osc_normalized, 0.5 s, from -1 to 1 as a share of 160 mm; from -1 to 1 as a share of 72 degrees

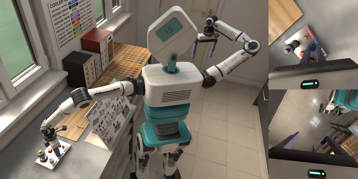R 330 -344 417, 0 0 -100, 0 100 0, 128. L -60 719 35, -1 0 -100, -86 -50 0, 24. Base. Camera -815 407 1156, 74 -16 -65, -19 -98 3

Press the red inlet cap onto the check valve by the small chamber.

[0.000, 0.000, 0.000, 0.000, 0.000, 0.000, -1.00, 0.000, -0.001, 0.095, 0.000, 0.000, 0.000, 0.45, 0.000, 0.000, 0.000]
